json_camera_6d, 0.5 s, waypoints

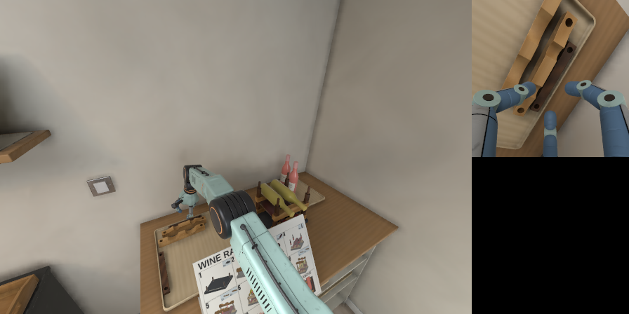R -250 278 862, -26 83 50, -46 -56 69, 44, tips 0 -30 147, 26 15 147, -26 15 146. Base. Camera 743, 0 -90 -44
{"arm": {"position": [-0.250, 0.278, 0.862], "rotation": [-0.850, 0.052, -0.525, -0.461, -0.557, 0.691], "gripper": 0.044, "thumb": [0.000, -0.030, 0.147], "index": [0.026, 0.015, 0.147], "middle": [-0.026, 0.015, 0.146]}, "base": [0.000, 0.000, 0.000]}

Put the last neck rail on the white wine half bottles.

{"arm": {"position": [-0.249, 0.344, 0.895], "rotation": [-0.850, 0.052, -0.525, -0.461, -0.556, 0.692], "gripper": 0.045, "thumb": [0.000, -0.031, 0.147], "index": [0.027, 0.016, 0.147], "middle": [-0.026, 0.015, 0.146]}, "base": [0.000, 0.000, 0.000]}
